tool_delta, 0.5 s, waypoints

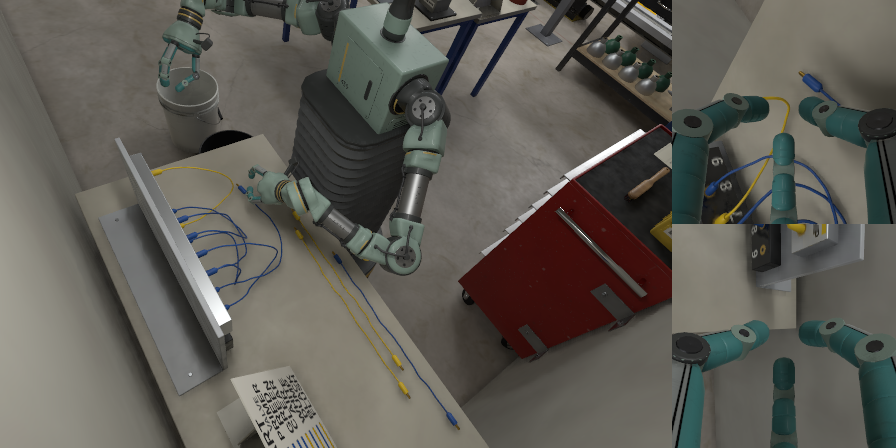R -286 725 847, -22 66 -72, -91 -40 -8, 26, tips 0 -21 147, 18 11 146, -18 11 146. L -49 902 696, -52 63 58, 85 39 35, 26, tips 0 21 146, 19 -10 146, -18 -11 147. Base. Camera 1018, 17 83 54, 98 -20 0

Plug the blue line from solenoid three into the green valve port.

R500500500500500500501t500500500i500500500m500500500 L468520538500500500501t500500500i500500500m499500500 B500500500
